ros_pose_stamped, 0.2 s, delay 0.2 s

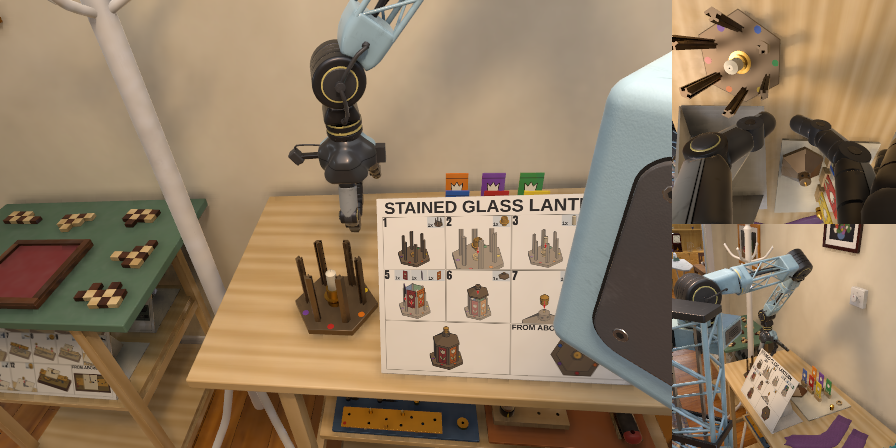R 717 -87 178, 5 -4 -100, 70 -72 6, 15, tips 0 -21 175, 30 123 158, 0 17 177, -30 122 159. Camera 143 308 680, 69 -42 -60, -59 -79 -13
pose: {position: {x: 0.7171, y: -0.0873, z: 0.1785}, orientation: {x: 0.926, y: 0.376, z: 0.015, w: 0.028}}
gripper: {position: 0.0149}
thumb: {thumb_x: 0.0000, thumb_y: -0.0214, thumb_z: 0.1753}
index: {index_x: 0.0303, index_y: 0.1235, index_z: 0.1580}
middle: {middle_x: 0.0000, middle_y: 0.0169, middle_z: 0.1771}
ring: {ring_x: -0.0303, ring_y: 0.1220, ring_z: 0.1594}

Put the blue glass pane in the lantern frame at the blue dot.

pose: {position: {x: 0.7220, y: -0.1845, z: 0.1751}, orientation: {x: 0.929, y: 0.369, z: 0.016, w: 0.036}}
gripper: {position: 0.0131}
thumb: {thumb_x: 0.0000, thumb_y: -0.0198, thumb_z: 0.1754}
index: {index_x: 0.0303, index_y: 0.1238, index_z: 0.1569}
middle: {middle_x: 0.0000, middle_y: 0.0155, middle_z: 0.1774}
ring: {ring_x: -0.0303, ring_y: 0.1241, ring_z: 0.1570}
